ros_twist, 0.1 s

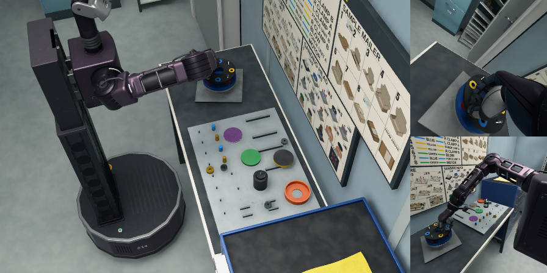R 464 58 118, 0 0 -100, 36 93 0, 26, tips 13 19 104, 20 57 106, 5 59 105, -9 34 55, -18 33 50. Base. Camera 129 -1400 1577, 12 61 -78, 96 -28 -7

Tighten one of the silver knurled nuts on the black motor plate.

twist: {linear: {x: 0.000, y: 0.000, z: 0.000}, angular: {x: 0.00, y: 0.00, z: 0.00}}
gripper: {position: 0.018}
thumb: {thumb_x: 0.001, thumb_y: 0.024, thumb_z: 0.000}
index: {index_x: 0.000, index_y: -0.035, index_z: 0.000}
middle: {middle_x: 0.000, middle_y: -0.025, middle_z: 0.000}
ring: {ring_x: 0.000, ring_y: 0.000, ring_z: 0.000}
little: {little_x: 0.000, little_y: 0.000, little_z: 0.000}
cmd_vel: {linear: {x: 0.000, y: 0.000}, angular: {z: 0.00}}
